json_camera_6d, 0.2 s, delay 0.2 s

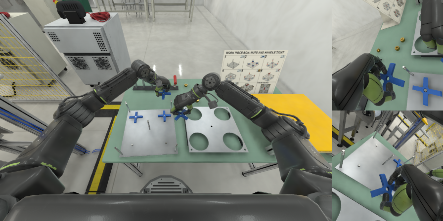R 75 21 579, -1 62 78, -100 5 -5, 13, tips 17 27 107, 17 65 108, 6 44 65, -10 42 58, -21 41 52. L -15 -98 657, 1 62 79, -77 51 -39, 13, tips 17 -27 107, 17 -65 108, 6 -45 63, -10 -42 56, -22 -41 51. Base. Head 0 52. Camera 590, 0 -62 -79
{"right": {"position": [0.075, 0.021, 0.579], "rotation": [0.071, 0.782, -0.620, -0.997, 0.049, -0.053], "gripper": 0.013, "thumb": [0.017, 0.027, 0.107], "index": [0.017, 0.065, 0.108], "middle": [0.006, 0.044, 0.065], "ring": [-0.010, 0.042, 0.058], "little": [-0.021, 0.041, 0.052]}, "left": {"position": [-0.015, -0.098, 0.657], "rotation": [0.641, 0.597, -0.482, -0.767, 0.510, -0.389], "gripper": 0.013, "thumb": [0.017, -0.027, 0.107], "index": [0.017, -0.065, 0.108], "middle": [0.006, -0.045, 0.063], "ring": [-0.010, -0.042, 0.056], "little": [-0.022, -0.041, 0.051]}, "base": [0.000, 0.000, 0.000], "head": [-0.001, 0.902]}

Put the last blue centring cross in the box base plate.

{"right": {"position": [0.041, 0.057, 0.559], "rotation": [0.189, 0.773, -0.606, -0.982, 0.143, -0.124], "gripper": 0.000, "thumb": [0.017, 0.029, 0.106], "index": [0.018, 0.060, 0.106], "middle": [0.006, 0.044, 0.066], "ring": [-0.010, 0.042, 0.059], "little": [-0.021, 0.041, 0.054]}, "left": {"position": [-0.070, -0.032, 0.603], "rotation": [0.353, 0.729, -0.586, -0.935, 0.283, -0.212], "gripper": 0.000, "thumb": [0.017, -0.033, 0.104], "index": [0.019, -0.058, 0.105], "middle": [0.006, -0.045, 0.063], "ring": [-0.011, -0.042, 0.056], "little": [-0.021, -0.041, 0.051]}, "base": [0.000, 0.000, 0.000], "head": [-0.001, 0.902]}
